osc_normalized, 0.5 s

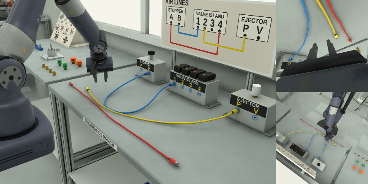R 500 223 77, 24 43 -87, -88 48 0, 34. Base. Camera -59 -823 505, 55 74 -39, 80 -60 -1

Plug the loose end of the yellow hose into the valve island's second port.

[-0.166, 0.474, -0.146, 0.000, -0.002, 0.333, 0.39, 0.000, 0.000, 0.000]
